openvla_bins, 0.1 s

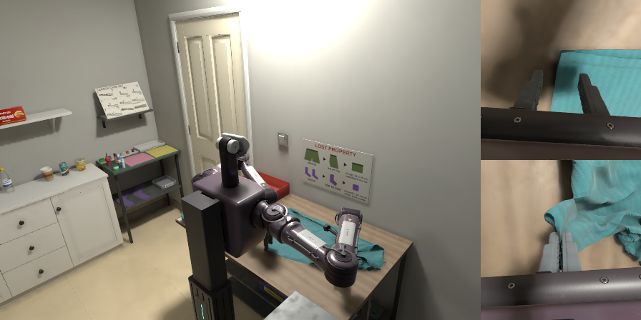R 424 442 1382, -1 77 63, 70 -45 56, 3. L 148 445 1642, 7 92 38, 47 -37 80, 44. Base. Camera 1100, -7 -92 -39

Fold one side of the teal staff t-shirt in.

128 128 128 128 128 128 2 128 128 129 128 128 128 102 128 128 128
